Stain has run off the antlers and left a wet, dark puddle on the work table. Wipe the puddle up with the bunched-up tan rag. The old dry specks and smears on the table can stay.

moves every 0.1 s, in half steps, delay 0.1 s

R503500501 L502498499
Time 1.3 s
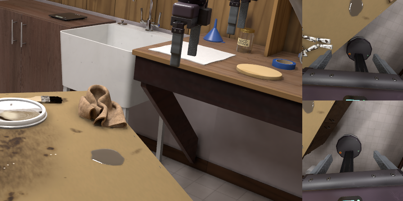C520 R564564570500600500539500592110e627498613 L525573512500600500539500592110e551503441

R503504501 L502504499
R502516499e497516499 L503516501e498516504
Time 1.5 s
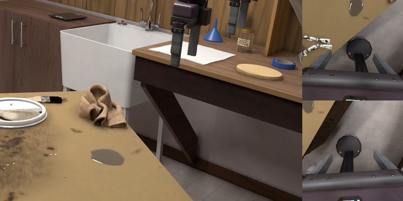C520 R564564571500600500539500592110e627498613 L525573512500600500539500592110e551503441

R502530499e496532498 L503530501e499532503
R504542499e496542501 L502542499e497542502
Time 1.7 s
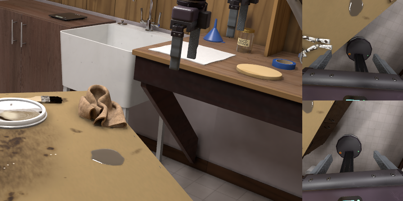C520 R564567570500600500539500592110e627499613 L525576512500600500539500592110e551505441

R503548498e493544505 L502548499e494544502
R502544499e496542501 L504544499e497542502
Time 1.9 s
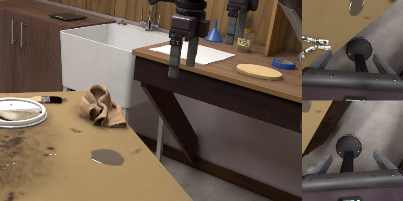C520 R564572570500600500539500592110e627504613 L525581512500600500539500592110e551509441

R503540501e497540499 L504540499e498540504
R504536499e497538499 L504536499e498538504
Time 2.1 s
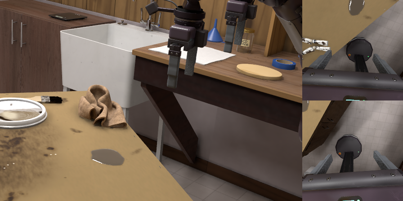C520 R564577571500600500539500592110e626509614 L525586512500600500539500592110e550514441

R503536498e497538499 L503536501e498538504
R502536499e496538498 L502536499e498538504
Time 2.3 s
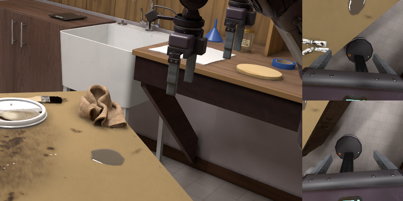C520 R564582570500600500539500592110e626513614 L526591512500600500539500592110e550519441

R502536499e498538497 L502534499e499538503
R502530499e499536496 L502528499e503536505
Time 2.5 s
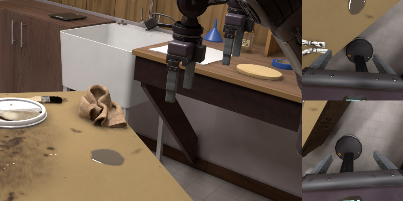C520 R564586570500600500539500592110e626517614 L525595512500600500539500592110e550523441

R503516501e500526493 L503516501e503524505
L504504499
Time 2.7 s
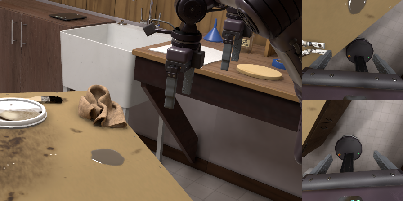C520 R564589570500600500539500592110e627521613 L525598512500600500539500592110e551527441

hold
hold
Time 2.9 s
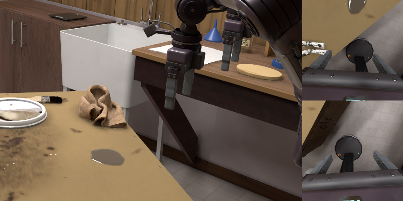C520 R564589571500600500539500592110e627523613 L526598512500600500539500592110e551528441

hold
R502500499 L488506521502508503500e501492519
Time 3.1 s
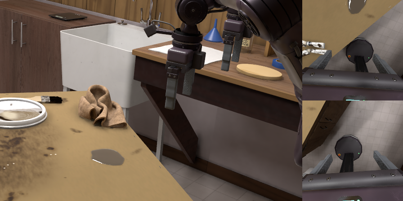C520 R564589570500600500539500592110e627523613 L526598512500600500539500592110e551528441

L473510543506516505500e502486535
L465512555507520507500e493492543
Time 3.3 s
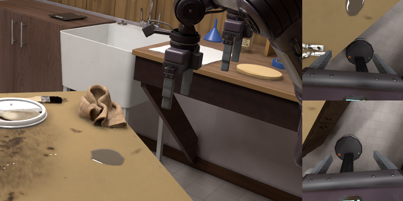C520 R564589570500600500539500592110e627523613 L523599515499600501543499590110e551527443

L458514563507524507500e482500549
L454516571508528509500e479504554
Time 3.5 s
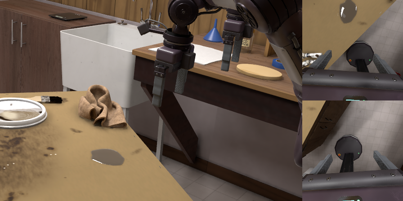C520 R564589570500600500539500592110e627523613 L519601521497600504551498586110e551526447

L451518577510530510500e474514554
L450516578511530512500
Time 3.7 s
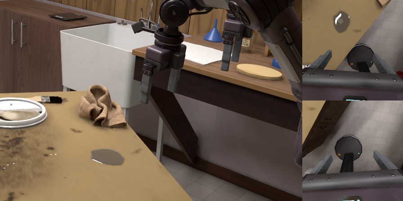C520 R564589571500600500539500592110e627523613 L513603530494600507560498580110e549526453

L448514580511530512500
L450514578510530510500
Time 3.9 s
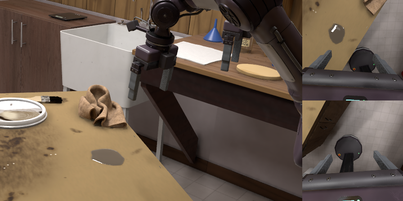C520 R564589571500600500539500592110e627523613 L507604539491599512569498572110e546528459

L452516574511530509500
L454516571511528509500
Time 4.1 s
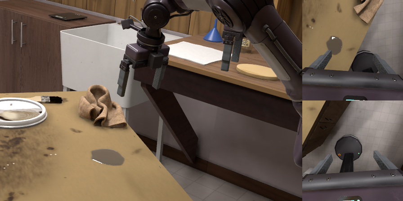C520 R564589571500600500539500592110e627523613 L501606547489598516577498564110e544530466

L458514566510526510500
L465512555508522509500e494516548
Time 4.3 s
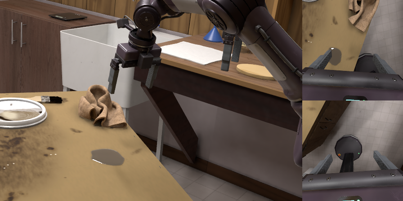C520 R564589571500600500539500592110e627523613 L495608555488597521584498555110e542533472

L473510545507518507500
L485504525
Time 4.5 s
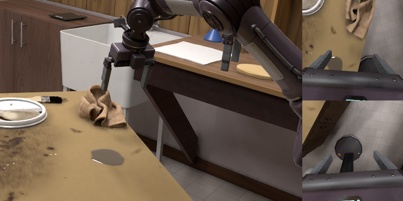C520 R564589571500600500539500592110e627523613 L491610561487596524588499548110e541534477

L496500505501504502500
hold
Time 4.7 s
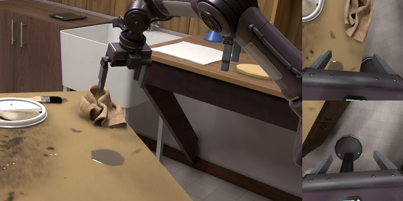C520 R564589571500600500539500592110e627523613 L490610563487596526589500546110e541535479

hold
L502498499
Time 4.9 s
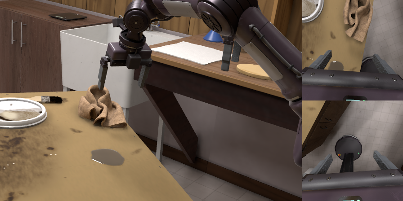C520 R564589571500600500539500592110e627523613 L490610563487596526589500545110e541535479

hold
L497504507503500501500
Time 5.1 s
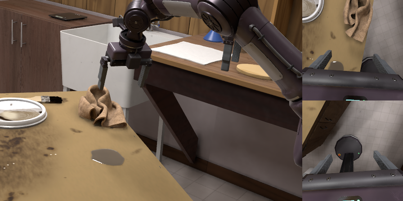C520 R564589571500600500539500592110e627523613 L490610563487596526589500545110e541535479

L489512520507502503500
L481518532509504503500
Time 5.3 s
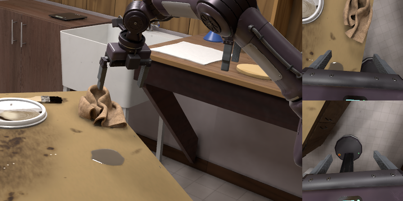C520 R565589571500600500539500592110e627523613 L489611565486595527589500545110e540536480

L475524541511504505500
L474528550512504506500
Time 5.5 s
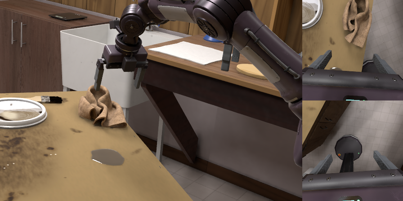C520 R564589571500600500539500592110e627523613 L486613569486594531590499543110e539538481

L475530556513504505500
L474528554513506505500
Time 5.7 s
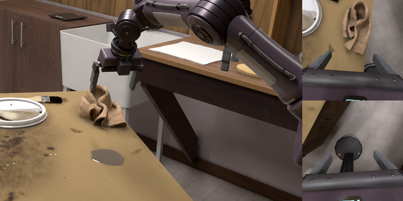C520 R564589571500600500539500592110e627523613 L483617575484592535591500542110e537542485

L475528551513506505500
L476526546512504506500
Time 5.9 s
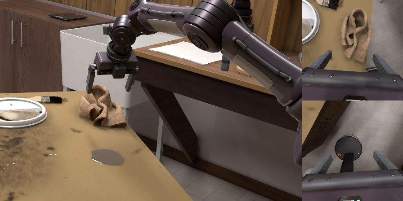C520 R564589571500600500539500592110e627523613 L480620581484590540592499539110e536547488

L480522538512504506500
L490512524
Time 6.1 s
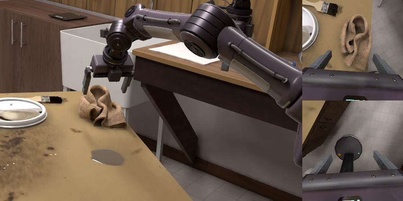C520 R564589571500600500539500592110e627523613 L477623587482588544593500538110e535551492

L496504508
L502498499501500502500
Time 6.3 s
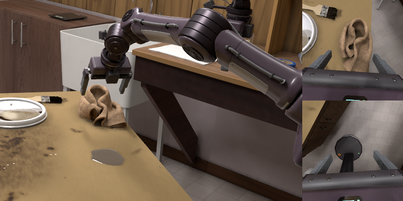C520 R564589571500600500539500592110e627523613 L476624589482587546593500537110e535554494

hold
L502498496
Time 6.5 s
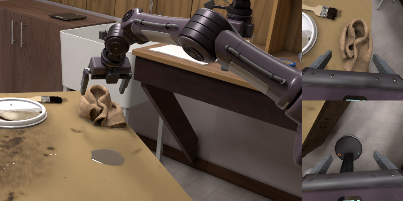C520 R565589571500600500539500592110e627523613 L476624589481587546593500537110e535554494

L499504498500500500482
L496512501
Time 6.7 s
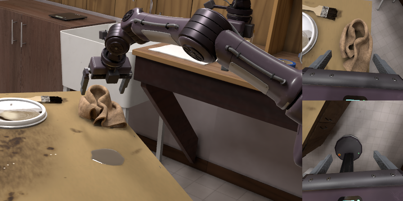C520 R565589571500600500539500592110e627523613 L476625589481587546593500537110e535554494

L495518503
L493520505
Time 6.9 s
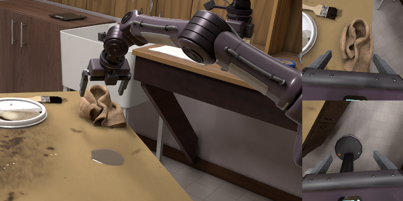C520 R564589571500600500539500592110e627523613 L475627589481587546593500537107e534555495

L493524507
L493526507
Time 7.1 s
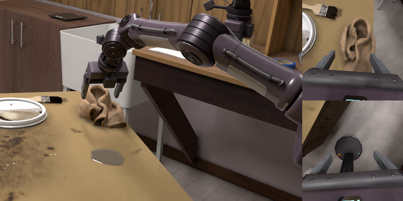C520 R564589571500600500539500592110e627523613 L474629590481587546593500537092e534557496

L493526507
L492524506
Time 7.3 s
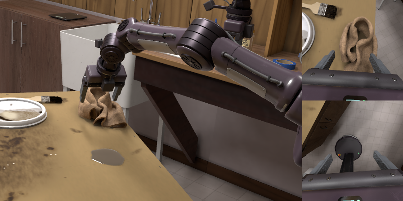C520 R564589571500600500539500592110e627523613 L473632592482587546593500537092e534560498

L493522505
L495518503
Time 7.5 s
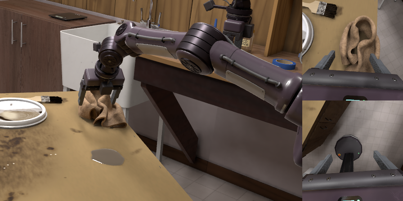C520 R564589571500600500539500592110e627523613 L472635593482587546593500537092e535562500

L498512501
L502504499
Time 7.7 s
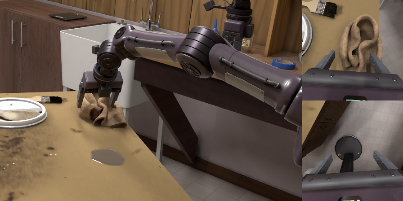C520 R564589571500600500539500592110e627523613 L471637593482587546593500537092e535565502

hold
hold
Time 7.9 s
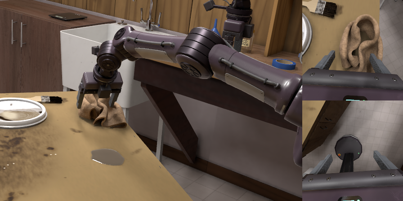C520 R564589571500600500539500592110e627523613 L471638593481587546593500537092e535565502

hold
hold
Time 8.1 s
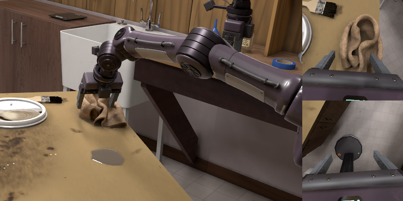C520 R565589571500600500539500592110e627523613 L471638593481587546593500537092e535565502

hold
L503498493
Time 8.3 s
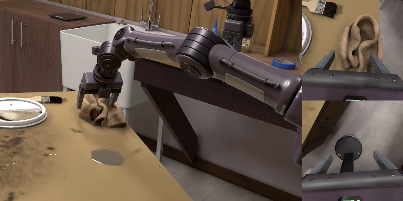C520 R564589571500600500539500592110e627523613 L471638593481587546593500537092e535565502

L504496492
hold
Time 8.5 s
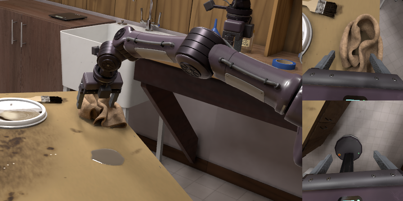C520 R564589571500600500539500592110e627523613 L471638593481587546593500537092e535565502

hold
hold
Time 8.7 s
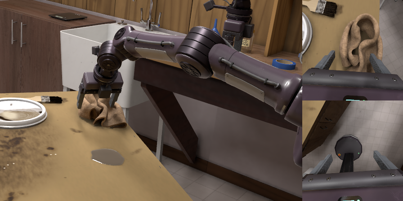C520 R564589571500600500539500592110e627523613 L471637593481587546593500537092e535565501

L501506502
L499514506
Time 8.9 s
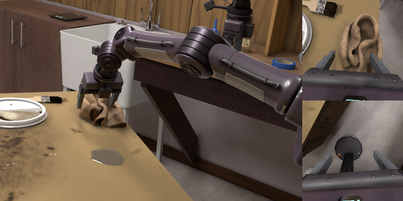C520 R564589571500600500539500592110e627523613 L471638593481587546593500537092e535565501

L500518507
L499516506
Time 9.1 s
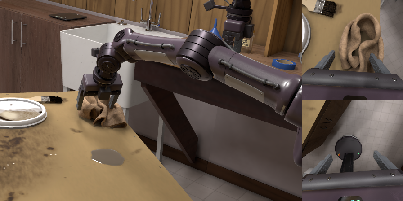C520 R564589571500600500539500592110e627523613 L471640594482587546593500537092e535567503

L501508502
hold
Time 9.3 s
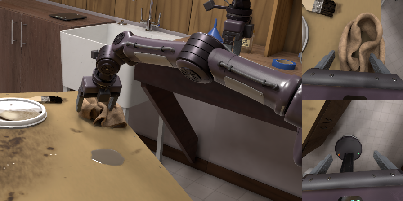C520 R564589571500600500539500592110e627523613 L470642595482587546593500537092e536569505

L502498496
hold
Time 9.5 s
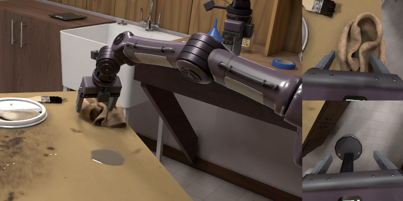C520 R564589571500600500539500592110e627523613 L470642595481587546593500537092e536569505

L502498496500500500460
L502498496500500500460
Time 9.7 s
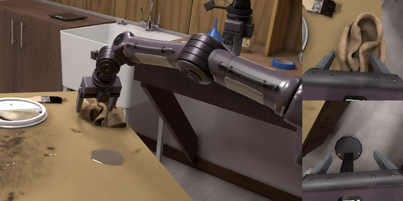C520 R565589571500600500539500592110e627523613 L470642595481587546593500537092e536569505

L505498497500500500460
L505498497500500500460
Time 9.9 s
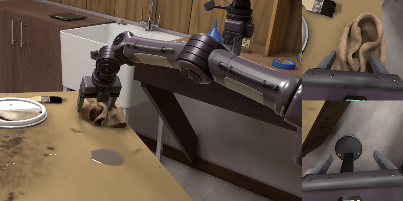C520 R564589571500600500539500592110e627523613 L470642595481587546593500537079e536569505

L502498496500500500490
L502498496500500500490
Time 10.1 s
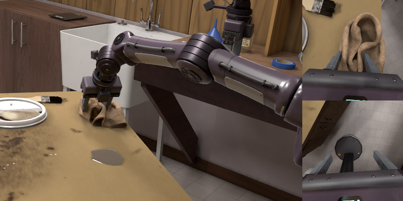C520 R564589571500600500539500592110e627523613 L470642595481587546593500537052e536569505

L504498495501500502490
L504498495501500502490
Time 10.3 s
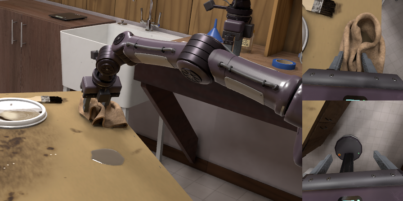C520 R564589571500600500539500592110e627523613 L470642595481587546593500537055e536569506

L502498496502500499490
L502498496502500499490
